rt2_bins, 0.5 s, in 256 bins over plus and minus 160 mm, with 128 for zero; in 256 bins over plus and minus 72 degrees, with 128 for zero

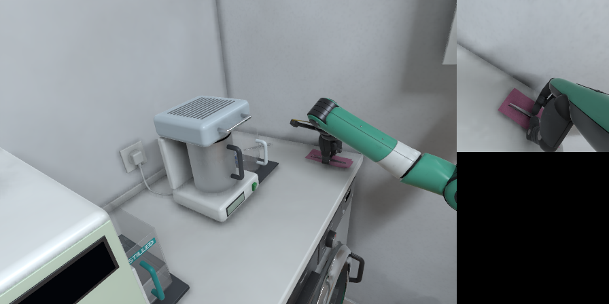R 591 -205 2, -1 -3 -100, -5 -100 3, 0, tips 24 45 133, 27 70 135, 9 56 79. Camera 341 646 523, 57 -67 -47, -80 -59 -12

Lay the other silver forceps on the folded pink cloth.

0 128 128 128 128 128 128 233 128 120 130 127 138 129 128 127 136
